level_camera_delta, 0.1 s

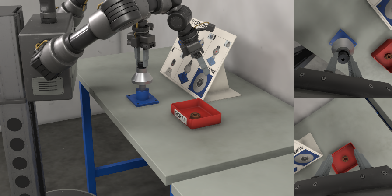R 199 550 1610, 44 90 2, 4 0 -100, 62. L -33 591 1809, 0 100 0, 76 0 -64, 29. Base. Camera 754, -1 38 92, 100 2 0

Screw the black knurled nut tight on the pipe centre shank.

R500500500 L500500500500498500490
